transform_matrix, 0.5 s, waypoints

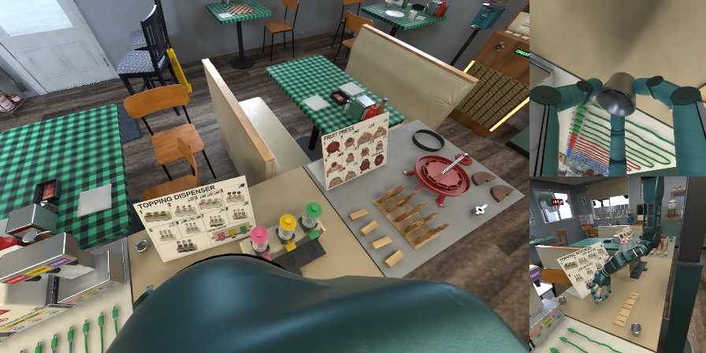R 288 310 86, 20 31 -93, -98 12 -17, 41, tips 0 -29 152, 24 14 152, -26 15 152. Base. Head -25 55. Camera 95 -31 923, 52 -24 -82, -42 -91 0
matrix: -0.054 -0.978 0.200 0.288 -0.943 0.116 0.312 0.310 -0.328 -0.172 -0.929 0.086; gripper: 0.041; thumb: 0.000 -0.029 0.152; index: 0.024 0.014 0.152; middle: -0.026 0.015 0.152
base: 0.000 0.000 0.000
head: -0.438 0.959

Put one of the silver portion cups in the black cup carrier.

matrix: -0.054 -0.978 0.200 0.288 -0.943 0.116 0.312 0.310 -0.329 -0.172 -0.929 0.086; gripper: 0.026; thumb: 0.000 -0.022 0.150; index: 0.014 0.008 0.148; middle: -0.016 0.009 0.149
base: -0.015 0.000 0.003
